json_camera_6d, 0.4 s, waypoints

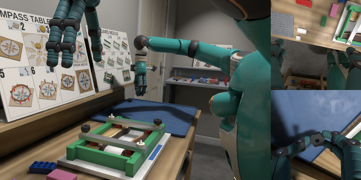R 16 10 1067, -5 98 19, 31 20 -93, 21, tips 0 -19 145, 12 20 146, -12 19 146. L -94 -60 388, -5 98 19, 20 -18 96, 126, tips 0 75 145, 12 -74 147, -12 -74 147. Base. Camera 1218, 5 -98 -19
{"right": {"position": [0.016, 0.010, 1.067], "rotation": [0.950, -0.013, 0.313, 0.309, 0.196, -0.931], "gripper": 0.021, "thumb": [0.000, -0.019, 0.145], "index": [0.012, 0.020, 0.146], "middle": [-0.012, 0.019, 0.146]}, "left": {"position": [-0.094, -0.060, 0.388], "rotation": [-0.978, -0.088, 0.189, 0.202, -0.176, 0.963], "gripper": 0.126, "thumb": [0.000, 0.075, 0.145], "index": [0.012, -0.074, 0.147], "middle": [-0.012, -0.074, 0.147]}, "base": [0.000, 0.000, 0.000]}

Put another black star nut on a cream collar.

{"right": {"position": [-0.006, 0.012, 1.012], "rotation": [0.726, -0.095, 0.681, 0.686, 0.173, -0.707], "gripper": 0.007, "thumb": [0.000, -0.006, 0.140], "index": [0.012, 0.010, 0.143], "middle": [-0.012, 0.010, 0.143]}, "left": {"position": [-0.094, -0.060, 0.389], "rotation": [-0.978, -0.088, 0.189, 0.202, -0.177, 0.963], "gripper": 0.126, "thumb": [0.000, 0.075, 0.145], "index": [0.012, -0.074, 0.147], "middle": [-0.012, -0.074, 0.147]}, "base": [0.000, 0.000, 0.000]}
